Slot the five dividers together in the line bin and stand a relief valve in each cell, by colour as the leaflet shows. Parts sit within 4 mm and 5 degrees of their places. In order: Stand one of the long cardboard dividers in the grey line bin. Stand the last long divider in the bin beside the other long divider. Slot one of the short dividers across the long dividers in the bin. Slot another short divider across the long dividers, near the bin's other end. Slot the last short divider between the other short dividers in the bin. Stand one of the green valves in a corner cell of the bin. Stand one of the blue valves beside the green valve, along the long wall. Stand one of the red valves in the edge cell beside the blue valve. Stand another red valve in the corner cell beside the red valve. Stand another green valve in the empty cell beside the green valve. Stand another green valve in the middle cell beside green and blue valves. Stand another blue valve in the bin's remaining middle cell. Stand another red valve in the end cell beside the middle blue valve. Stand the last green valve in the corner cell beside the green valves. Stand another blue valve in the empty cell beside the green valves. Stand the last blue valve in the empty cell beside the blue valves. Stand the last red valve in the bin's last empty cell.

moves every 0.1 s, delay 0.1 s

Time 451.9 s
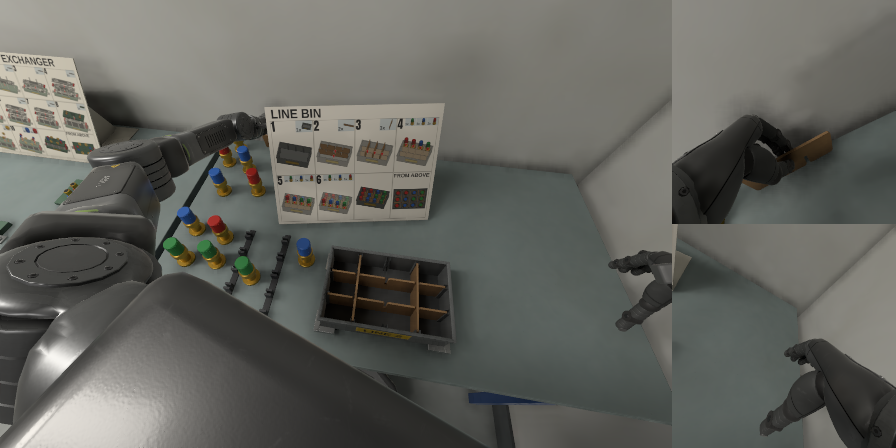C555 R621610289500600500547500588096t515488623i521606624m504606625r487607622l472604602e628556190 L456641433532592523484529406001t515462624i524445625m507447625r490460563l479461557e414578329 E528556

L484483502499500500500r500500497l500500498
L483482502r500499498l500499498
L481480503
L481478503e491488499
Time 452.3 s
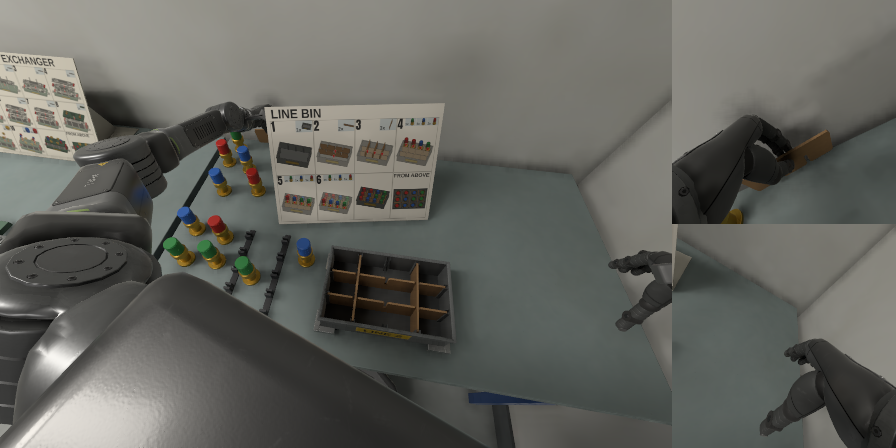C555 R621610289500600500547500588096t515488623i521606624m504606625r487607622l472604602e628556190 L449635434532592523484529405001t515462624i523446625m507447625r490459560l479460555e411576329 E528556

L482466502499500500500r499499499l500499499
L486453501
L494442498498500500500
L499439495
